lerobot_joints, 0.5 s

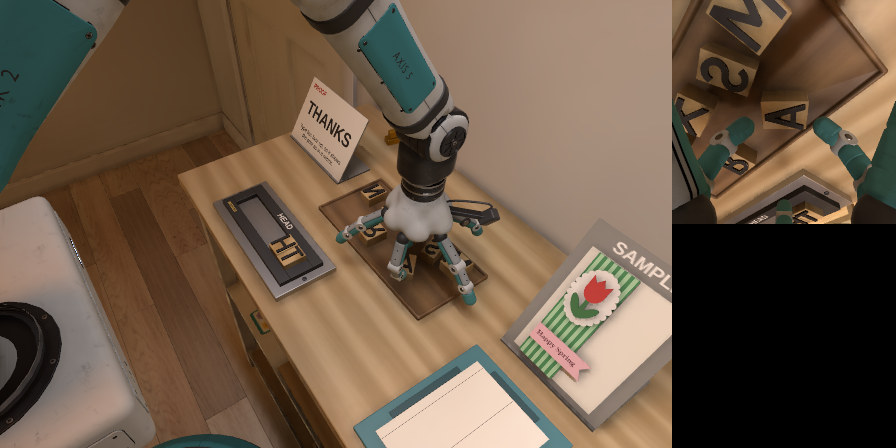R joints 1 42 104 1 35 -166, 587 -7 42, 0 1 -100, -96 26 0, 158, tips 0 -119 127, 111 -36 129, 20 28 147, -69 95 129, -33 -11 147. Torso joints 720. Base. Camera 214 -336 630, 39 57 -72, 81 -59 -2
{"j1.pos": 1.1, "j2.pos": 41.7, "j3.pos": 103.6, "j4.pos": 0.6, "j5.pos": 34.8, "j6.pos": -166.2, "grip.pos": 100, "thumb_x.pos": 0.0, "thumb_y.pos": -118.5, "thumb_z.pos": 127.0, "index_x.pos": 111.3, "index_y.pos": -36.4, "index_z.pos": 129.4, "middle_x.pos": 20.4, "middle_y.pos": 28.1, "middle_z.pos": 146.7, "ring_x.pos": -69.0, "ring_y.pos": 95.2, "ring_z.pos": 129.3, "little_x.pos": -33.3, "little_y.pos": -10.9, "little_z.pos": 146.7, "t1.pos": 719.9, "forward.pos": 0.0, "left.pos": 0.0, "turn_left.pos": 0.0}

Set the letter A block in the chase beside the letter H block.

{"j1.pos": 1.1, "j2.pos": 43.1, "j3.pos": 103.3, "j4.pos": 0.6, "j5.pos": 33.6, "j6.pos": -166.4, "grip.pos": 100, "thumb_x.pos": 0.0, "thumb_y.pos": -118.8, "thumb_z.pos": 126.9, "index_x.pos": 111.0, "index_y.pos": -36.4, "index_z.pos": 129.5, "middle_x.pos": 20.8, "middle_y.pos": 28.1, "middle_z.pos": 146.2, "ring_x.pos": -69.1, "ring_y.pos": 95.4, "ring_z.pos": 129.1, "little_x.pos": -33.6, "little_y.pos": -10.8, "little_z.pos": 147.0, "t1.pos": 719.9, "forward.pos": -0.1, "left.pos": 0.2, "turn_left.pos": 0.0}
